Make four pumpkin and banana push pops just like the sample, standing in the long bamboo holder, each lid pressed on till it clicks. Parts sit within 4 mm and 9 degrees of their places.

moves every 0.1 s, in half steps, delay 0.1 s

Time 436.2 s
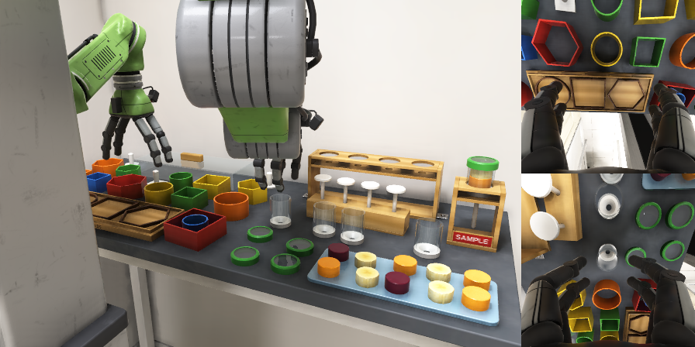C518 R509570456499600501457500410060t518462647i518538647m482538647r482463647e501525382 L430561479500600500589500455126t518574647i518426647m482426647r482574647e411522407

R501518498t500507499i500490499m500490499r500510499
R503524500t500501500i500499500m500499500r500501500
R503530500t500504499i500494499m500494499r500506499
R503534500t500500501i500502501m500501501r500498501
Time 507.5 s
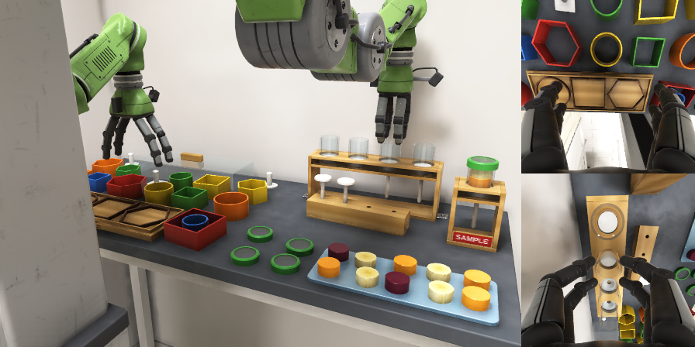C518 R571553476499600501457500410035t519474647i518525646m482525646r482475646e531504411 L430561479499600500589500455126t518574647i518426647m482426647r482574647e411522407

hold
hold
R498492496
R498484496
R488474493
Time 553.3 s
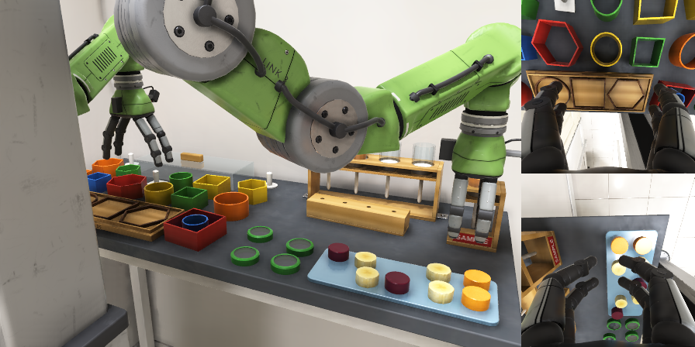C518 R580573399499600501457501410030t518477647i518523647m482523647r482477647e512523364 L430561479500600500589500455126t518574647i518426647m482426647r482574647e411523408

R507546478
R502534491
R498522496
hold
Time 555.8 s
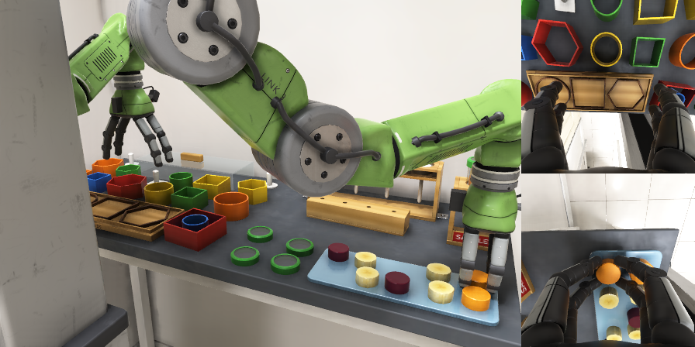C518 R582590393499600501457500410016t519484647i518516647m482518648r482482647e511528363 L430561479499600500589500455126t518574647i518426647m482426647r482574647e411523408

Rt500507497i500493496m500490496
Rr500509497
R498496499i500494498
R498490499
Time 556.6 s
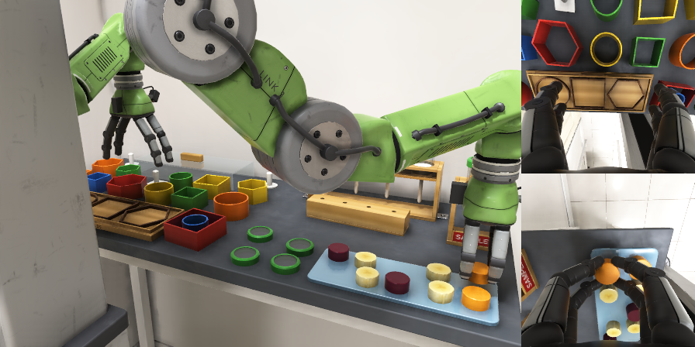C518 R582585393499600501457500410008t519488645i518512645m482514646r482485646e511527363 L430561479499600500589500455126t518574647i518426647m482426647r482574647e411523408

R494428533
R491434557
R489446575
R487452584
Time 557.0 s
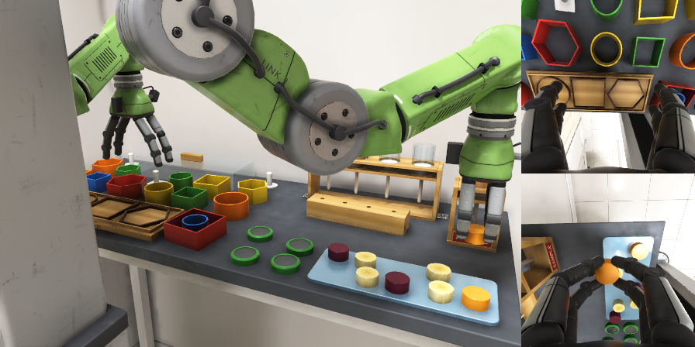C518 R581571400500600501457500410008t519488645i518512645m482514646r482485646e513522365 L430561479499600500589500455126t518574647i518426647m482426647r482574647e411523408

R485456584
R482458585
R482458585
R483456583
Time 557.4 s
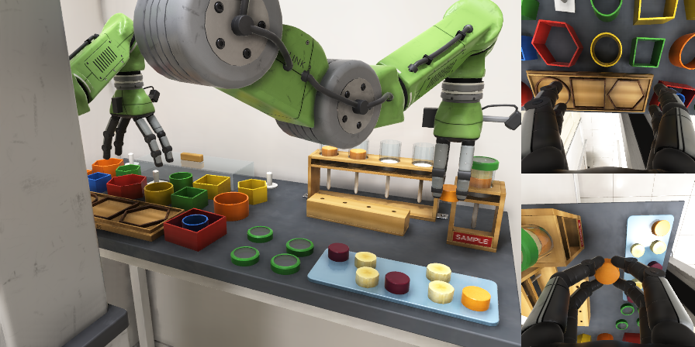C518 R578562419499600500457500410008t519488645i518512645m482514646r482485646e519517373 L430561479499600500589500455126t518574647i518426647m482426647r482574647e411523408

R485456584
R485456587
R485458587
R485464587
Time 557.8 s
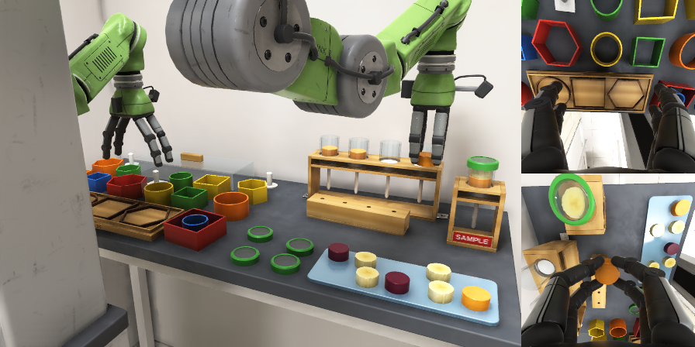C518 R575552438499600500457500410008t519488645i518512645m482514646r482485646e524511385 L430561479499600500589500455126t518574647i518426647m482426647r482574647e411523408

R488470590
R492480591
R492488591
R494496582
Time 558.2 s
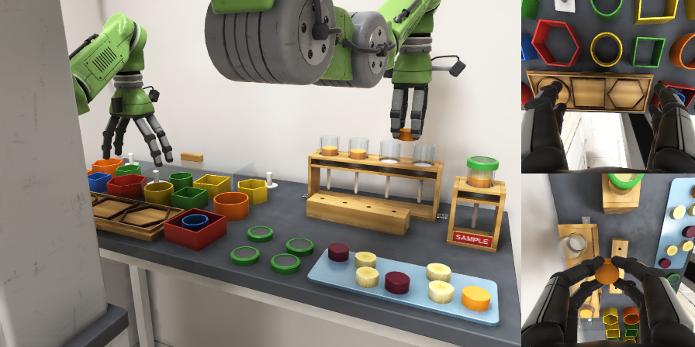C518 R572546459499600499457499410008t519488645i518512645m482514646r482485646e529504399 L430561479499600500589500455126t518574647i518426647m482426647r482574647e411523407

R495502568
R495512545
R497522523
R499522507
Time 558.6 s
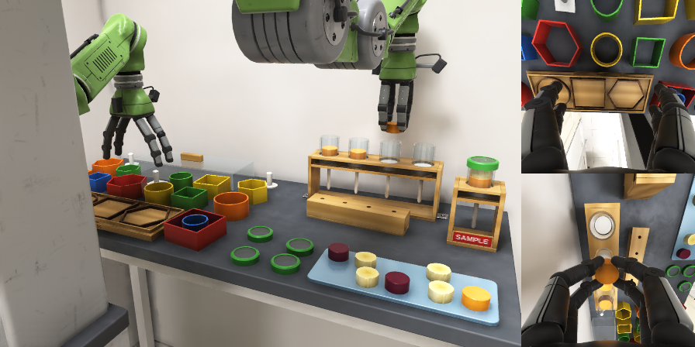C518 R571547474499600499457499410008t519488645i518512645m482514646r482485646e531500411 L430561479499600500589500455126t518574647i518426647m482426647r482574647e411523407

R500516500
hold
hold
hold
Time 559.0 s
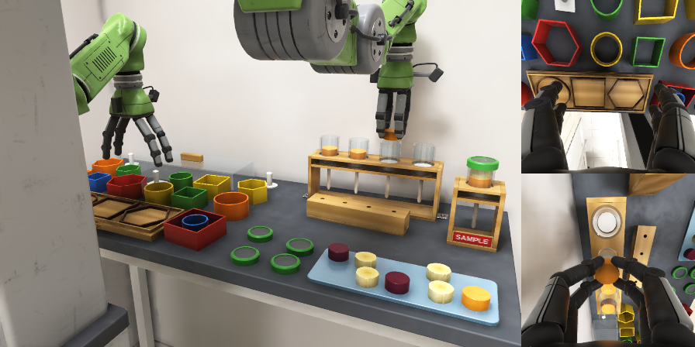C518 R571551476499600500457500410008t519488645i518512645m482514646r482485646e531502411 L430561479499600500589500455126t518574647i518426647m482426647r482574647e411523407

R497500498
R497502498
R500502497
R500504497
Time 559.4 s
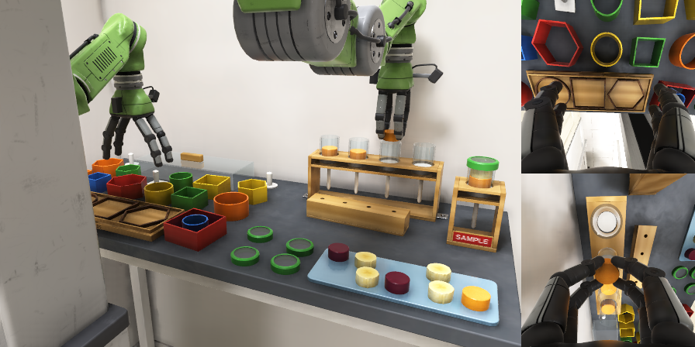C518 R571551476499600501457500410008t519488645i518512645m482514646r482485646e531502411 L430561479499600500589500455126t518574647i518426647m482426647r482574647e411523407

R498504499
R498504499
hold
hold
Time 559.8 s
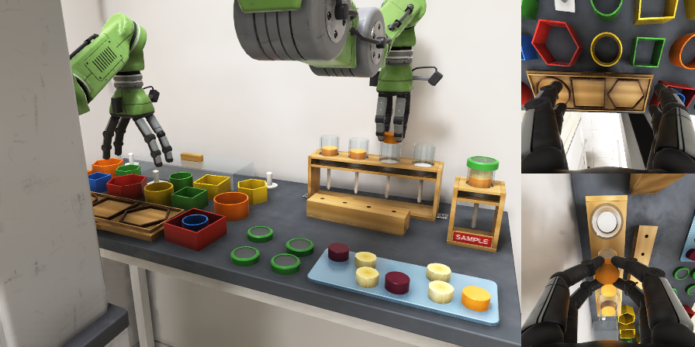C518 R571553476499600500457500410008t519488645i518512645m482514646r482485646e531503411 L430561479499600500589500455126t518574647i518426647m482426647r482574647e411523407

hold
hold
hold
R497498498
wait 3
Rt500501499i500498499m500497499r500503499
Rt500501500i500499500m500499500r500501500
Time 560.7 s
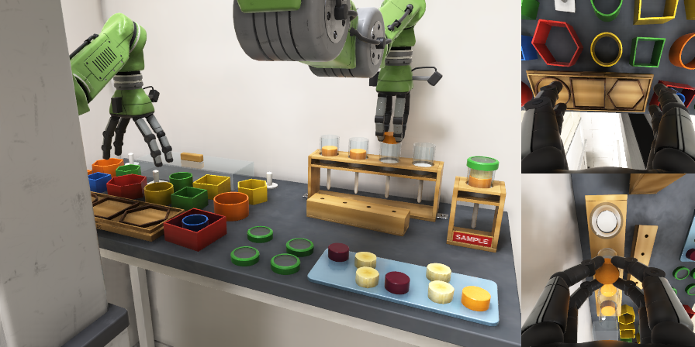C518 R571553476499600501457500410008t519488645i518512645m482514646r482485646e531503411 L430561479499600500589500455126t518574647i518426647m482426647r482574647e411523407

Rt500499500i500501500m500501500r500499500
Rt500498500i500502500m500502500r500498500
Rt500497500i500503500m500503500r500498500
Rt500497500i500503500m500503500r500497500
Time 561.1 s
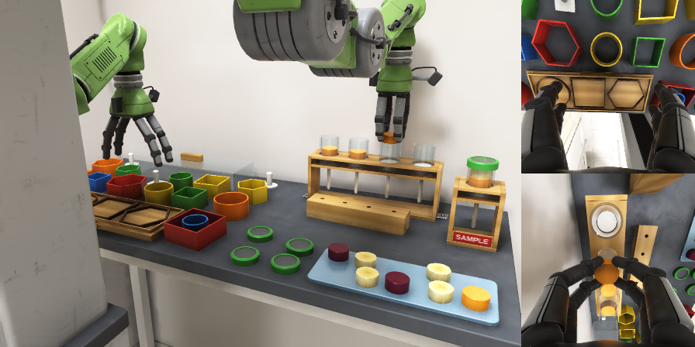C518 R571553476499600501457500410012t519486645i518514646m482516646r482483646e531503411 L430561479499600500589500455126t518574647i518426647m482426647r482574647e411523407

Rt500490500i500510500m500509500r500491500
Rt499491501i500509501
Ri500508501
Rr500498501
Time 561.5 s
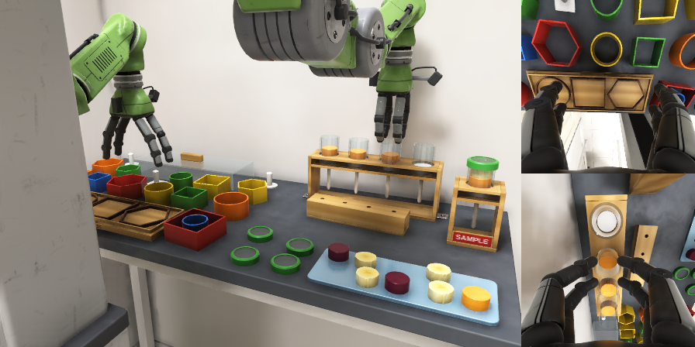C518 R571553476499600501457500410029t519477646i518522646m482523646r482475646e531503411 L430561479499600500589500455126t518574647i518426647m482426647r482574647e411523407

Rt500499500
Rt500499500r500501500
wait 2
R500490497
R499482494
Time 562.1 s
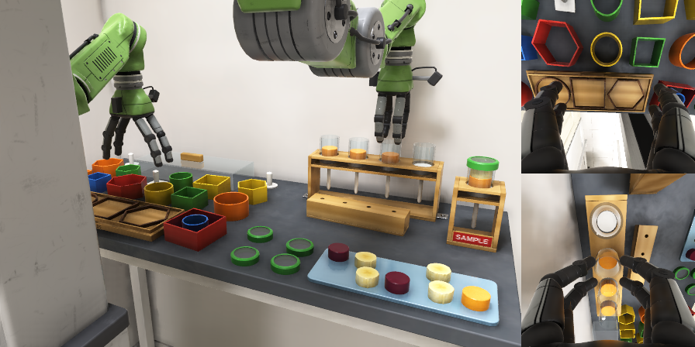C518 R571552476499600500457500410033t518475646i518525647m482525646r482475646e531503411 L430561479499600500589500455126t518574647i518426647m482426647r482574647e411523407

R499478479
R501480457
R501488434
R502498420
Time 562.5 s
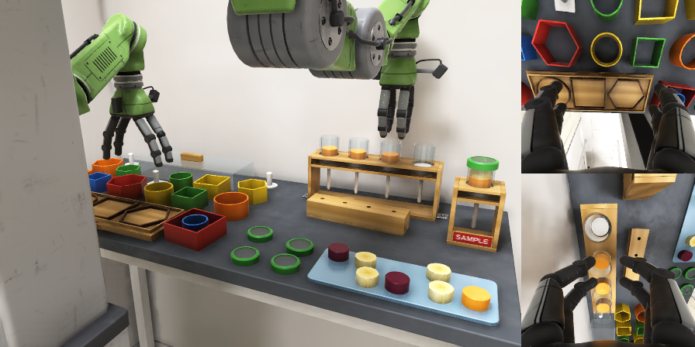C518 R571548470499600501457501410034t518475646i518525647m482525646r482475646e530503408 L430561479499600500589500455126t518574647i518426647m482426647r482574647e411523407

R502506410
R503512406
R504520404
R506526405
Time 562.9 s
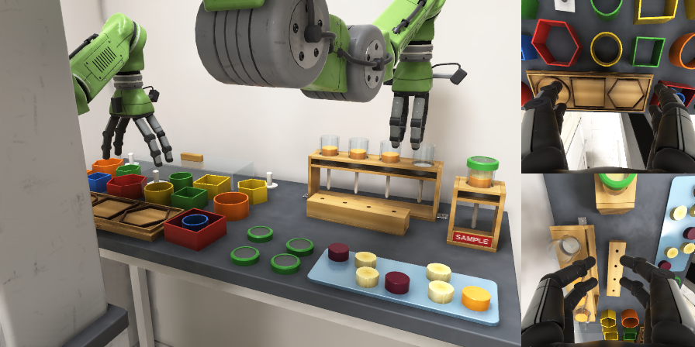C518 R572550450500600502457501410034t518475646i518525647m482525646r482475646e526509394 L430561479500600500589500455126t518574647i518426647m482426647r482574647e411523407

R503532406
R501534404t500502500i500499500m500498500r500502500
R501532404t500503499i500495499m500496499r500504499
R502532407t500501500i500499500m500499500r500501500
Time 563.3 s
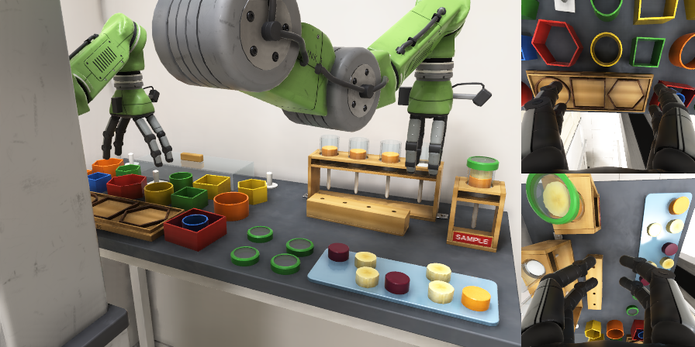C518 R573557430499600502457501410032t518476646i518524647m482524646r482476646e520515379 L430561479499600500589500455126t518574647i518426647m482426647r482574647e411523408

R503534408t500502499i500496499m500497499r500503499
R505534410t500500501i500501501m500500501r500499501
R504536407
R504538407t500499501m500501501
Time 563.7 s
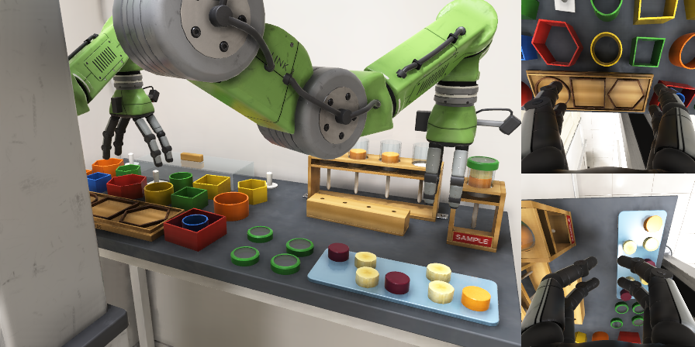C518 R574564410499600501457501410028t518478646i518522646m482522646r482478646e513520368 L430561479500600500589500455126t518574647i518426647m482426647r482574647e411523408

R504536407i500501500
R502534410
R501538417
R502542433
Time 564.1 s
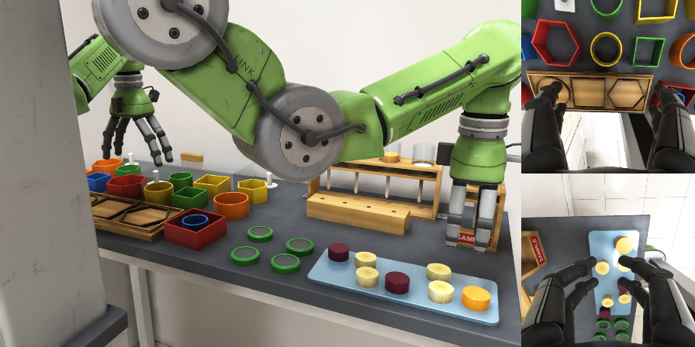C518 R575572390499600501457501410030t518477647i518523647m482523647r482477647e506523361 L430561479499600500589500455126t518574647i518426647m482426647r482574647e411523408

R502546456
R500546477
R499534492
R498522496
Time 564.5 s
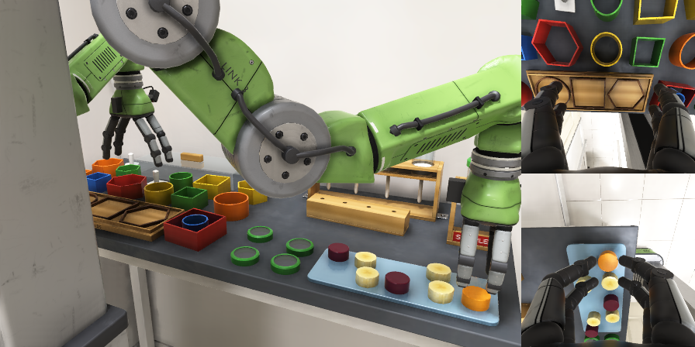C518 R576582381499600501457500410031t518477647i518523647m482523647r482477647e503526359 L430561479499600500589500455126t518574647i518426647m482426647r482574647e411523408

R498510499
hold
hold
R498502499
R501506498
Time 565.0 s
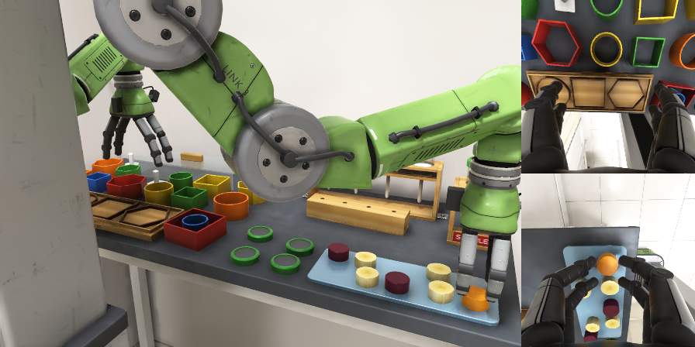C518 R576584381499600501457500410031t518477647i518523647m482523647r482477647e502527359 L430561479499600500589500455126t518574647i518426647m482426647r482574647e411523408

R501510498
R501514498
R501516498
R500514500
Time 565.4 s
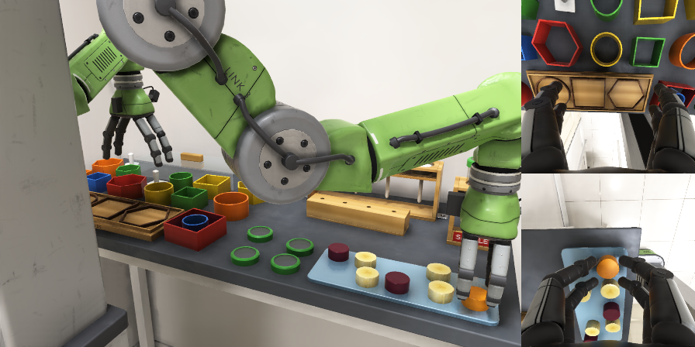C518 R576587381499600500457500410031t518477647i518523647m482523647r482477647e503528359 L430561479499600500589500455126t518574647i518426647m482426647r482574647e411523408

R500510500
R500506500
R498502499
hold
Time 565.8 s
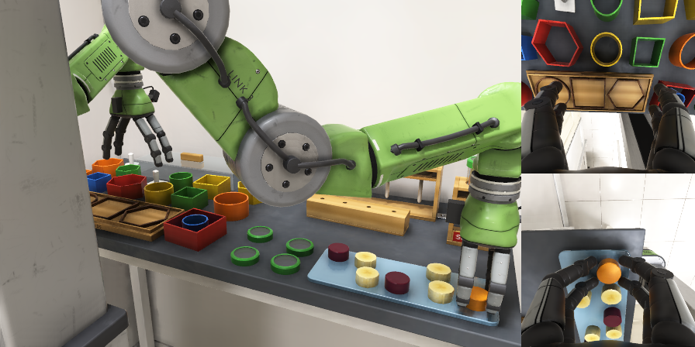C518 R577589382499600500457500410031t518477647i518523647m482523647r482477647e503529359 L430561479499600500589500455126t518574647i518426647m482426647r482574647e411523408

Rt500503500i500497500m500497500r500503500
Rt500506500i500494500m500495500r500506500
hold
Rt500506500i500494500m500495500r500506500
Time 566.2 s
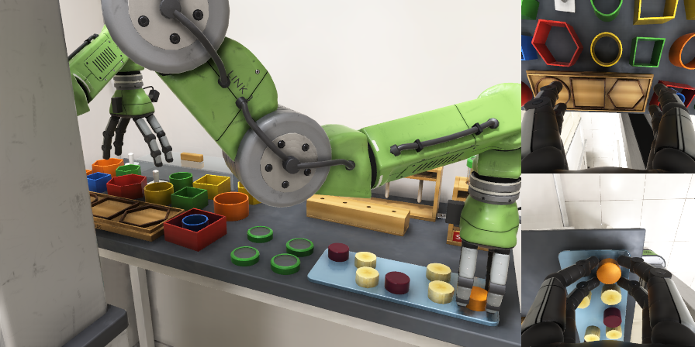C518 R576590382499600501457500410023t518481647i518520647m482520647r482480647e503529359 L430561479499600500589500455126t518574647i518426647m482426647r482574647e411523408

Rt500506500i500494500m500495500r500506500
Rt500506500i500494500m500495500r500506500
Rt500502499i500496499m500497499r500503499
Rt500505498i500492497m500492497r500507497
Ri500492496
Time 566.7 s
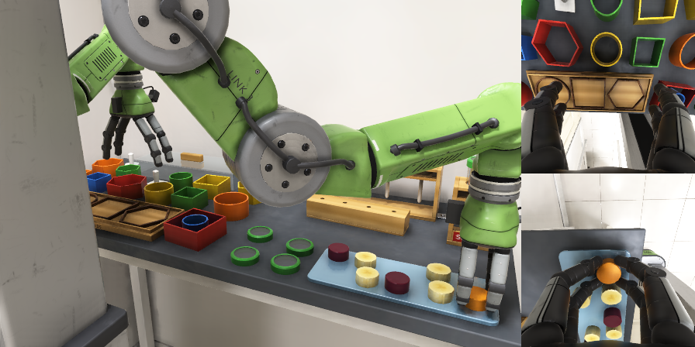C518 R577589382499600501457500410016t518485648i518516648m482517647r482484648e503529359 L430561479499600500589500455126t518574647i518426647m482426647r482574647e411523408

Rt500505498i500493497m500493497
hold
hold
R498490499
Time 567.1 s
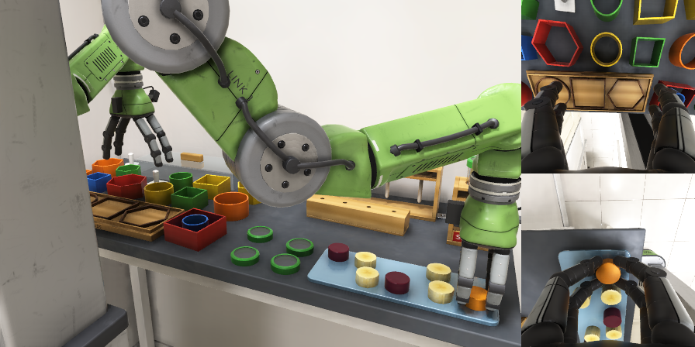C518 R576590382499600501457500410014t519485647i518515647m482516646r482485647e503529359 L430561479499600500589500455126t518574647i518426647m482426647r482574647e411523408

R498478499
R500462497
R502450501
R500438516
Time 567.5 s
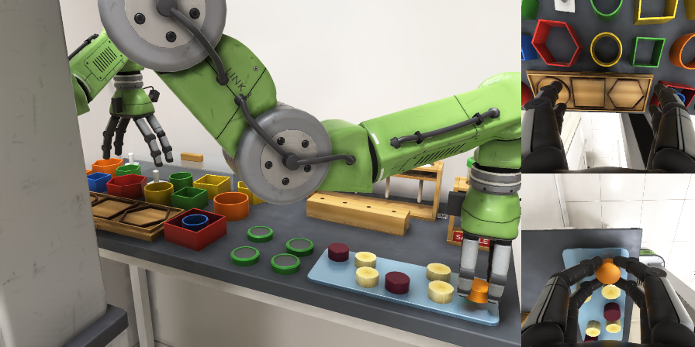C518 R577585382499600501457500410014t519485647i518515647m482516646r482485647e503528359 L430561479499600500589500455126t518574647i518426647m482426647r482574647e411523408

R500430536
R501438564
R501454582
R502460591
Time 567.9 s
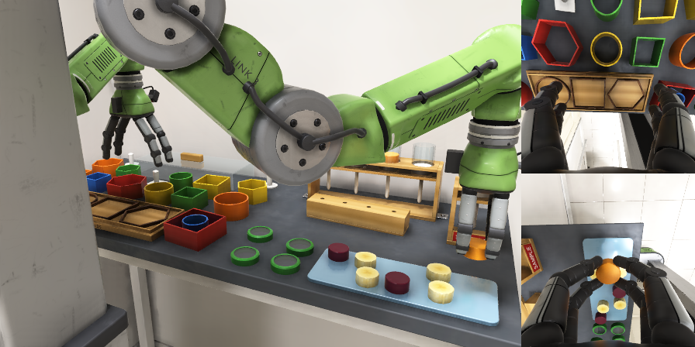C518 R577571390500600501457500410014t519485647i518515647m482516646r482485647e507523361 L430561479499600500589500455126t518574647i518426647m482426647r482574647e411523408

R503460594
R502458591
R499456588
R498456587
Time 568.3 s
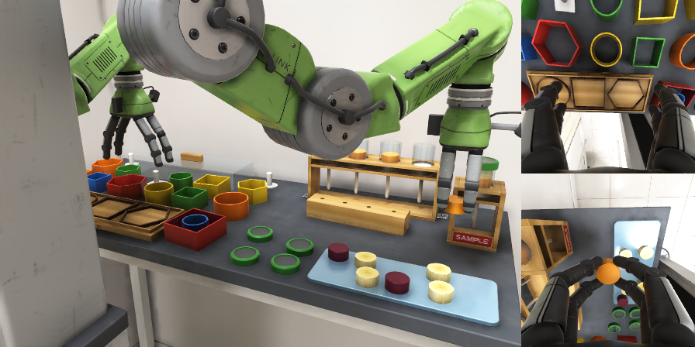C518 R578563410499600500457500410014t519485647i518515647m482516646r482485647e515519369 L430561479499600500589500455126t518574647i518426647m482426647r482574647e411523408

R500456587
R501458590
R502460591
R507462592
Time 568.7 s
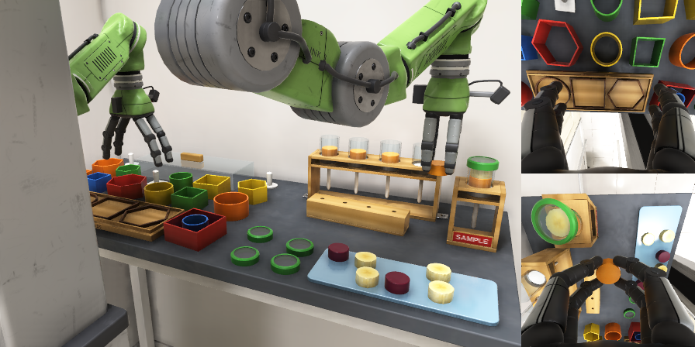C518 R578554430499600500457499410014t519485647i518515647m482516646r482485647e523513381 L430561479499600500589500455126t518574647i518426647m482426647r482574647e411523408

R511466593
R517474592e538460568 Le502502501
R522482589m500495499
R525490578
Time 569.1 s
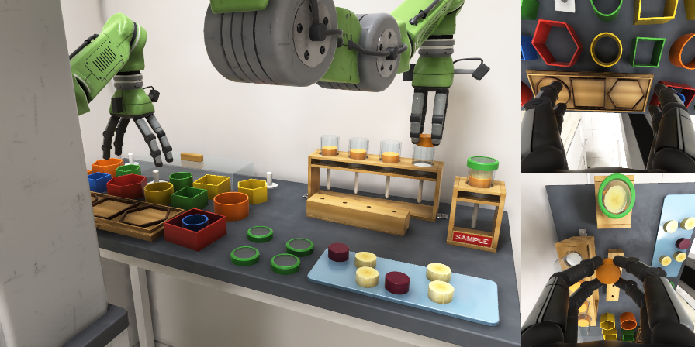C518 R580547451499600499457499410014t519485647i518515647m482516646r482485647e532504396 L430561479499600500589500455126t518574647i518426647m482426647r482574647e411523408

R527498567
R520512546
R513522523
R505524507
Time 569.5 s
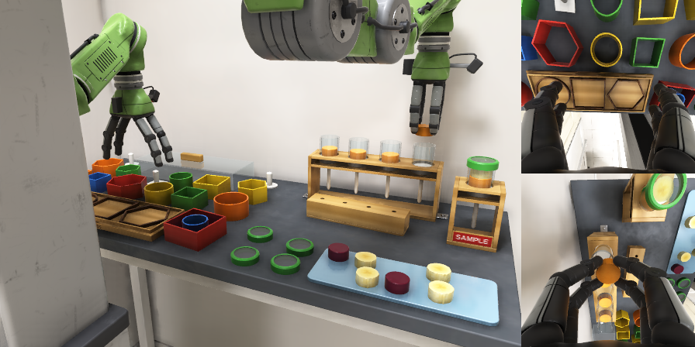C518 R585547467498600499457499410014t519485647i518515647m482516647r482485647e538498408 L430561479499600500589500455126t518574647i518426647m482426647r482574647e411523407

R501518498
R501508496
hold
hold
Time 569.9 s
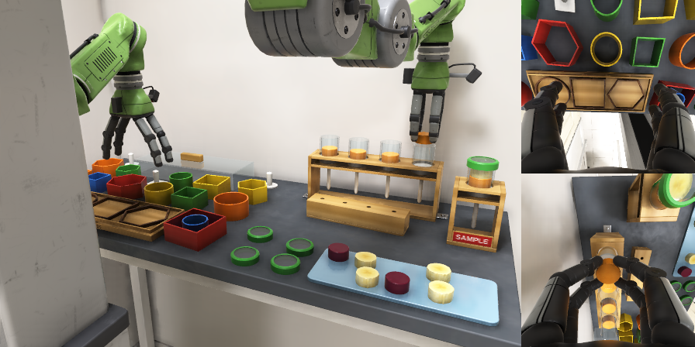C518 R586551468499600500457500410014t519485647i518515647m482516647r482485647e539499408 L430561479499600500589500455126t518574647i518426647m482426647r482574647e411523407

hold
R498500499
R500502497
R500502497
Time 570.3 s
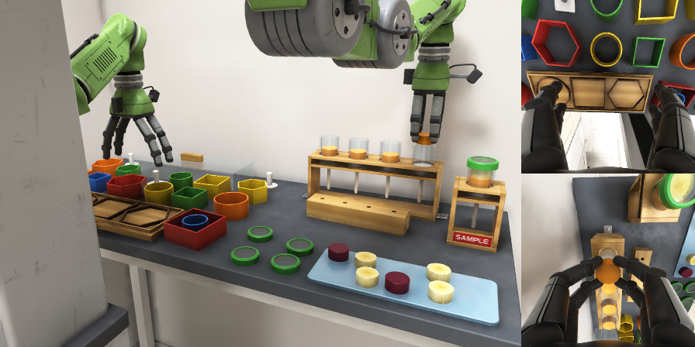C518 R586551468499600500457500410014t519485647i518515647m482516647r482485647e539500408 L430561479499600500589500455126t518574647i518426647m482426647r482574647e411523407

R500504497
R497504498
R497504498
hold
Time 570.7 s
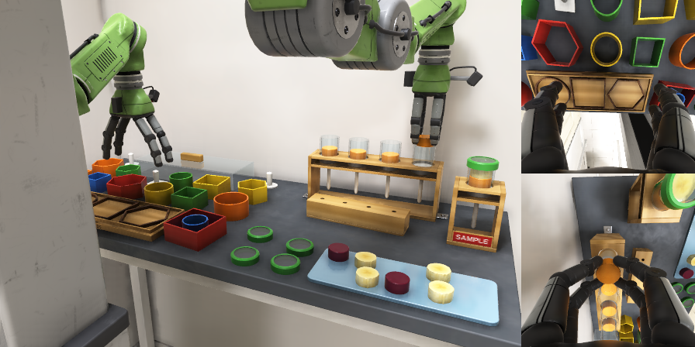C518 R587552468499600501457500410014t519485647i518515647m482516647r482485647e539500408 L430561479499600500589500455126t518574647i518426647m482426647r482574647e411523407

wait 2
Rt500502499i500497499m500497499r500503499
Rt500500501i500499500m500499500r500501500
Rt500499500i500501500m500501500r500499500
Rt500498500i500502500m500502500r500498500
Rt500498500i500502500m500503500r500498500
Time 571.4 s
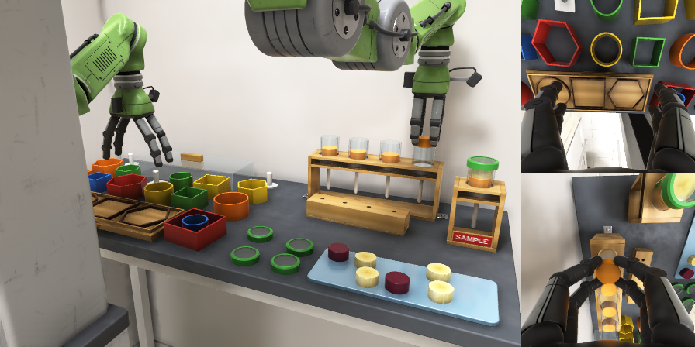C518 R587553468499600501457500410016t519484647i518516647m482517647r482484647e539500408 L430561479499600500589500455126t518574647i518426647m482426647r482574647e411523407

Rt500497500i500503500m500503500r500497500
Rt500491500i500509500m500508500r500491500
Ri500508500r500493500
Ri500505500m500504500
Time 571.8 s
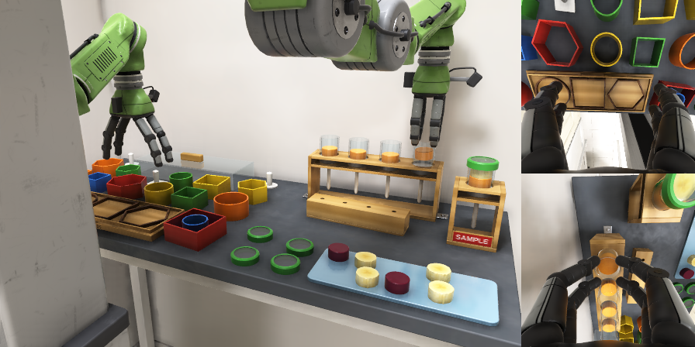C518 R587553468499600501457500410024t519480647i518520647m482521647r482480647e539500408 L430561479499600500589500455126t518574647i518426647m482426647r482574647e411523407

Rt500499500
hold
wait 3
R500490497
R498480493
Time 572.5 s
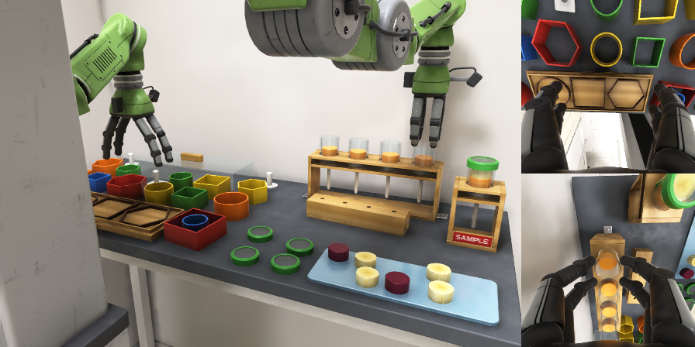C518 R587553468499600501457500410034t519475647i518525647m482525647r482475647e539500408 L430561479499600500589500455126t518574647i518426647m482426647r482574647e411523407

R490476480
R481480462
R472488442
R464498426
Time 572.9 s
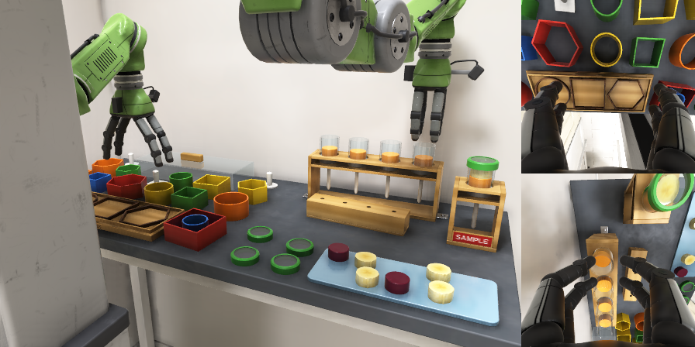C518 R585549464499600501457501410034t519475647i518525647m482525647r482475647e537501405 L430561479499600500589500455126t518574647i518426647m482426647r482574647e411523407

R465510414
R470520408
R476526407
R480532408
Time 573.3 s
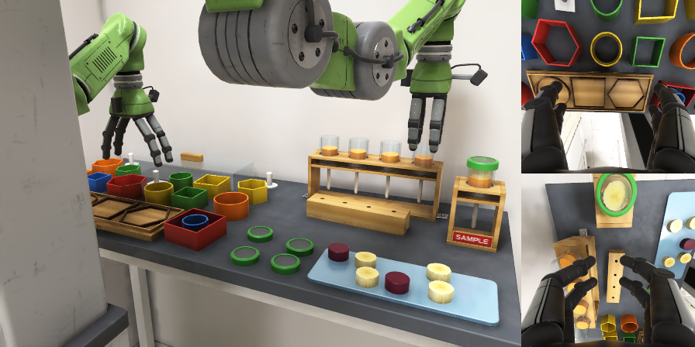C518 R578550446500600502457501410034t519475647i518525647m482525647r482475647e528509391 L430561479500600500589500455126t518574647i518426647m482426647r482574647e411523408

R481536411
R480538413t500502499i500498499m500499499r500502499
R478536411i500498500m500498500
R478536411r500502500
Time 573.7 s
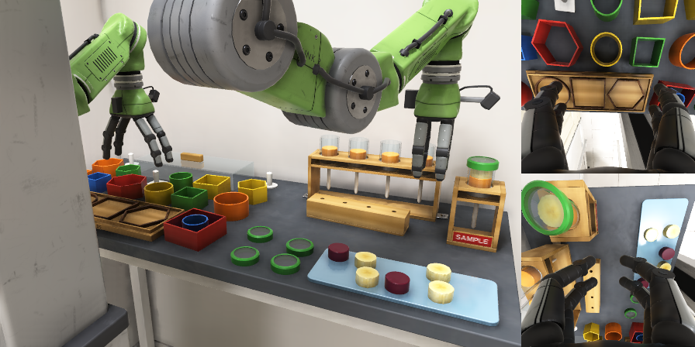C518 R574558427500600502457501410033t519475647i518525647m482525647r482475647e519516376 L430561479499600500589500455126t518574647i518426647m482426647r482574647e411523408

R481536411
R483540408
R482540407
R481536411
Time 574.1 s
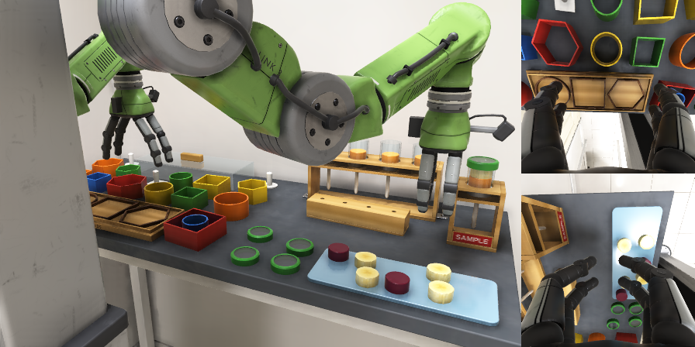C518 R570566407499600501457501410030t519477646i518523647m482523647r482477647e508521364 L430561479499600500589500455126t518574647i518426647m482426647r482574647e411523408

R482540420
R483546431
R488550450
R494548472e485526493
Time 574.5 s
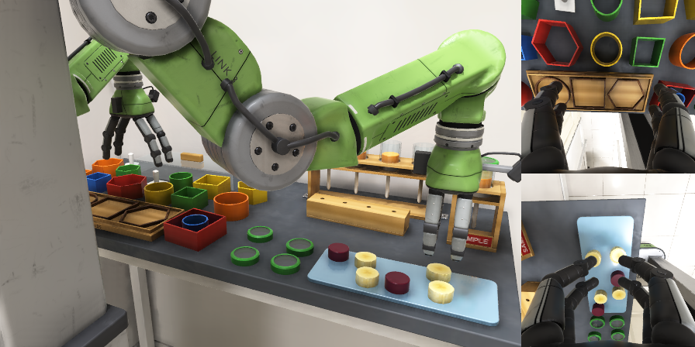C518 R566575389499600501457501410030t519477646i518523647m482523647r482477647e497524357 L430561479499600500589500455126t518574647i518426647m482426647r482574647e411523408

R496538489 Le500496500
R497524498
R498510499
hold
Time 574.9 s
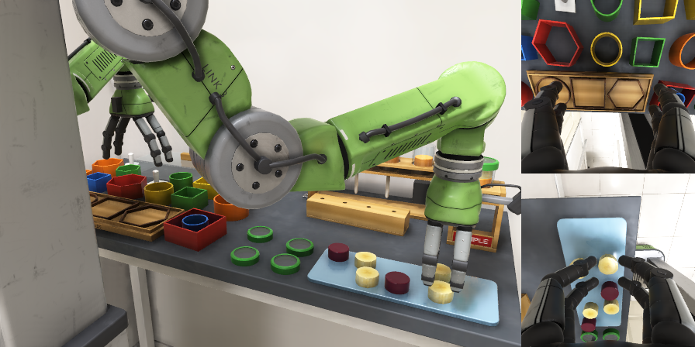C518 R566584386499600501457500410030t519477646i518523647m482523647r482477647e495528356 L430561479499600500589500455126t518574647i518426647m482426647r482574647e411522408

R498498499500502500500
hold
R500500500500500500500t500502501i500498500m500498500r500502500
R500502500t500502500i500494499m500495499r500505499
